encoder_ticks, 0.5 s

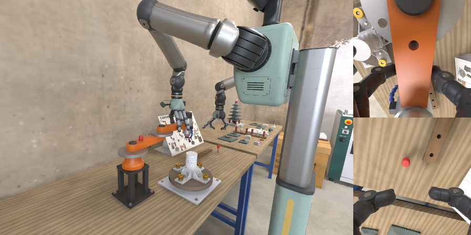R joints 90 65 -115 121 -68 -13 121, 393 -328 181, 0 0 -100, 93 37 0, 39, tips 0 -29 129, 23 102 129, 0 28 131, -23 103 129. L joints 116 24 -127 121 -56 7 -19, 434 116 280, 0 0 -100, 94 -35 0, 37, tips 0 31 145, 23 -78 145, 0 -25 146, -23 -89 140. Torso joints 881. Base. Camera -125 801 496, 62 -76 -19, -77 -63 4
3068,2791,739,3422,1276,1900,3429,39,0,-29,129,23,102,129,0,28,131,-23,103,129,3366,2318,600,3425,1410,2131,1836,37,0,31,145,23,-78,145,0,-25,146,-23,-89,140,881,0,0,2048

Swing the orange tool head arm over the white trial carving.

3067,2788,739,3421,1276,1899,3430,39,0,-30,129,23,102,130,0,28,131,-23,103,129,3374,2383,592,3512,1396,2093,1502,23,0,16,141,23,-79,145,0,-5,140,-23,-89,140,882,0,0,2048
